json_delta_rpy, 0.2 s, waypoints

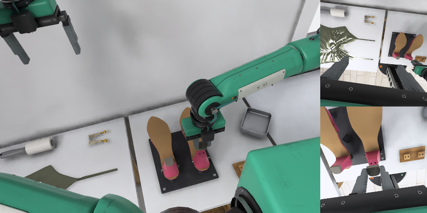R 406 130 983, 0 0 -100, 8 -100 0, 28. L 517 462 1320, 0 0 -100, 0 -100 0, 110. Camera 30 248 1612, 66 -2 -75, -16 -98 -12

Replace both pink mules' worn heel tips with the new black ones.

{"right": {"position": {"x": 0.6, "y": 0.6, "z": 1.8}, "rotation": {"roll": 0.0, "pitch": 0.3, "yaw": -0.5}, "grip": 0.00}, "left": {"position": {"x": 0.9, "y": 0.8, "z": -0.7}}}
